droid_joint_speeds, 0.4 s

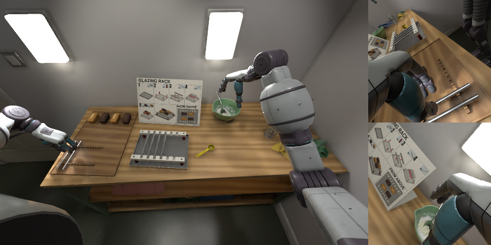R joints 50 22 -23 99 43 -91 -3, 741 -121 281, 0 0 -100, 82 57 0, 119, tips 21 -14 152, 30 130 154, 6 130 155. L joints -2 73 -2 73 115 -83 -106, 410 705 67, 0 -1 -100, -14 99 -1, 19, tips 21 -38 153, 33 -77 155, 9 -78 155. Torso joints 566. Base. Camera 110 14 726, 67 11 -73, 17 -99 0

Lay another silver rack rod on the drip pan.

[0.00, 0.00, 0.00, -0.01, 0.00, 0.00, 0.00, 0.00, 0.000, 0.000, 0.000, 0.000, 0.000, 0.000, 0.000, 0.000, 0.000, 0.04, -0.02, -0.03, -0.02, -0.02, -0.01, -0.01, 0.84, 0.000, 0.000, 0.000, 0.000, 0.000, 0.000, 0.000, 0.000, 0.000, 0.000, 0.000, 0.000, 0.000]
